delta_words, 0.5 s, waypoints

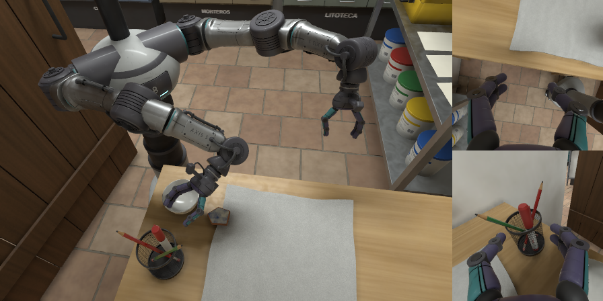R -130 534 248, -67 28 -68, -67 15 72, 54, tips 0 -33 96, 8 32 97, -8 33 97. L 232 497 416, -4 90 -42, -100 0 8, 50, tips 0 31 96, 8 -30 97, -8 -30 97. Camera 660, -4 80 60, 100 6 0

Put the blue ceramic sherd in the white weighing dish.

R right 25 down 5 away 12 tipaway 9 cw 13 tipright 29 open 1t500500500i500501500m500501500 L open 1t500500500i500500500m500500500
